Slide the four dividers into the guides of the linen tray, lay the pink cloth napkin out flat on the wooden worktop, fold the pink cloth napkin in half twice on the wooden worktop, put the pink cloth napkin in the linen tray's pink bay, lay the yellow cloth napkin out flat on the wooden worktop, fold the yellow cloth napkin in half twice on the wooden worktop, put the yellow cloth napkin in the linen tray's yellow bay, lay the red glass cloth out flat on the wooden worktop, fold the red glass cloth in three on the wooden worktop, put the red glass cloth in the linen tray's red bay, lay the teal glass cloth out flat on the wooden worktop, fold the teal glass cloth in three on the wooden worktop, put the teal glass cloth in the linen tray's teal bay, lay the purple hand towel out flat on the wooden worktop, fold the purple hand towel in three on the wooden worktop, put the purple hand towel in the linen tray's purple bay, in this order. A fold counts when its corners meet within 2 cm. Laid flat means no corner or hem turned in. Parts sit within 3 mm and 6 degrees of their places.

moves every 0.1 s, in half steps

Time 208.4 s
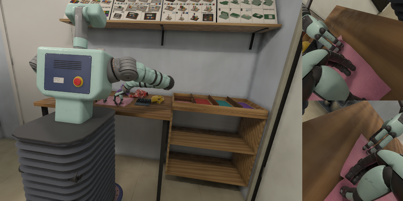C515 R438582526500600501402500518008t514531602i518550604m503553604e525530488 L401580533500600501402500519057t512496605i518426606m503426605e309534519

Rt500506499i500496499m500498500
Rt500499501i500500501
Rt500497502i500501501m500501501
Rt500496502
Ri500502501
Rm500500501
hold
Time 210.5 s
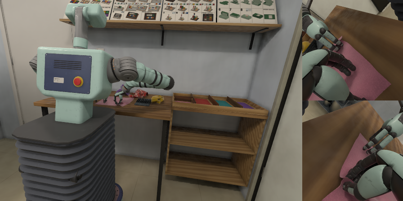C515 R438582526500600500402500518000t513536603i518546604m503547603e525530488 L401580533500600501402500519057t512496605i518426606m503426605e309534519

L502498496500498500500
L503498492500496500500t500495500i500502500m500502500
L507498487500494500500t500499500i500501500
L508498483500492500500t500496500i500504500m500505500
L508498483500492500500t500496500i500504500m500505500
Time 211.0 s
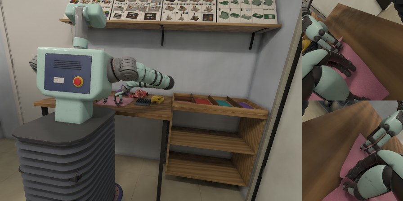C515 R438582526500600500402500518000t513536603i518546604m503547603e525530488 L403580530500600500401500513051t513493605i518428606m503429605e309534519

L508500485500494500500i500504500
L508502487t500499500i500501500m500501500
L505502491t500492499i500505499m500503499
L502500496t500499500i500501500m500501500
Lt501491499i500506499m500504499
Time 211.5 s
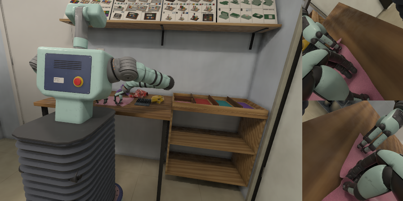C515 R438582526500600500402500518000t513536603i518546604m503547603e525530488 L404581528500600500401500512041t513487604i518433605m503433605e310535519

Lt500503500i500499500m500499500
Lt500503500m500499500
hold
L500500498
L500502498
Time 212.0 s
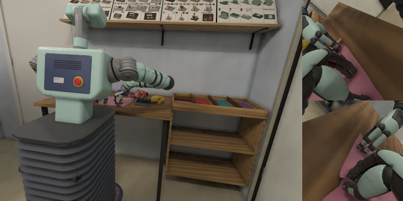C515 R438582526500600500402500518000t513536603i518546604m503547603e525530488 L404581528500600500401500512043t513489604i518432605m503433605e310536519

hold
L500502498
hold
hold
Lm500499501
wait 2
R498498500 Li500500501
R494498501
R488498499
R484496500 Li500499500
